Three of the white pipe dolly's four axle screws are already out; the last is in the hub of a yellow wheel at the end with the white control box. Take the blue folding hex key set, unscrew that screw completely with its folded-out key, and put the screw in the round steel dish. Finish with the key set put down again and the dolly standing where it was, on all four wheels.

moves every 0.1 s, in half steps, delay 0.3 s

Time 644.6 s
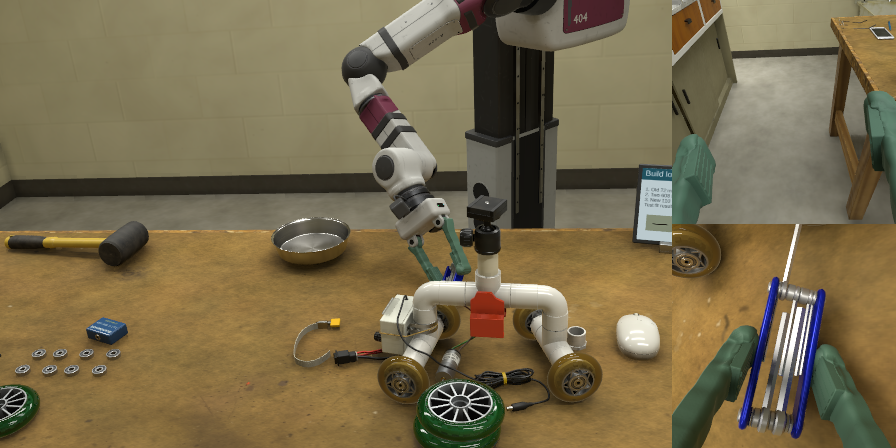C525 R532660528533567434431565532036e503592617 L762612638484522404403479511100e713594708

R501498502498500501500
R499500498495500494500
R497500499495500489500
R497500499495500489500
R499500498497500493500
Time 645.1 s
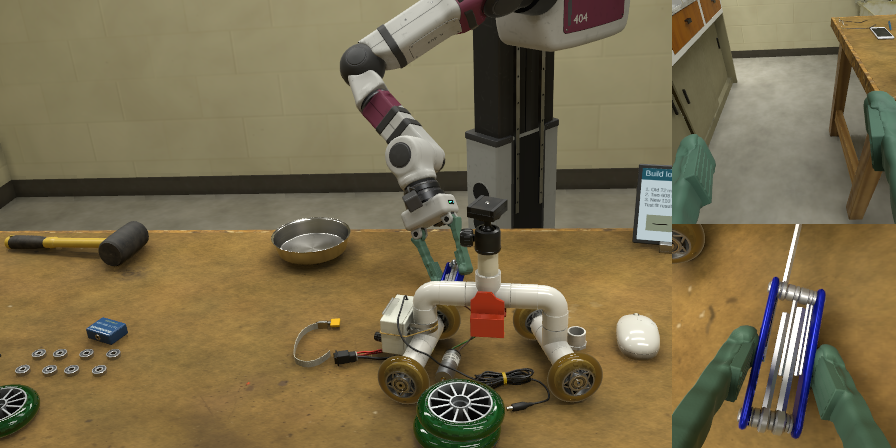C525 R532659529524575438422553534036e503590616 L762612638484522404403479511100e713594708

R499500498498500496500
R500498500499500498500
hold
hold
R502502499499500498500
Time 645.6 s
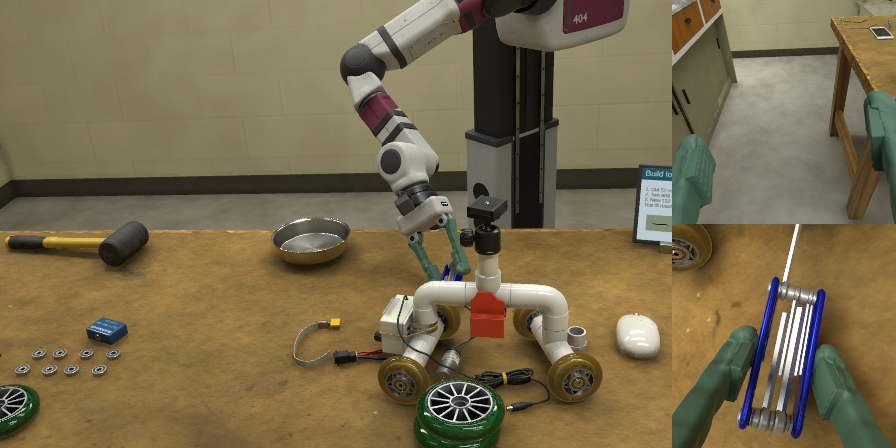C525 R531660528529571436426559533036e503591616 L762612638484522404403479511100e713594708

R504502498498500496500
hold
hold
hold
R498500501499500498500
